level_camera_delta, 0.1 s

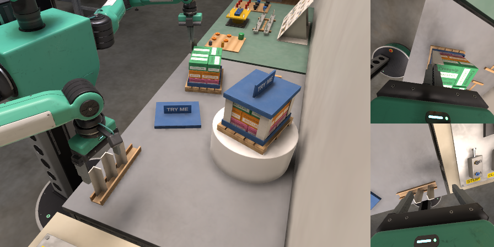R -217 553 471, 0 100 0, -50 0 -87, 103. L 31 588 1321, 6 100 -7, 99 -7 -15, 2. Base. Camera 778, 0 66 75, 100 0 0

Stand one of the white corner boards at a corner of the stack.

R500500500 L500501498500500500498 B500500500
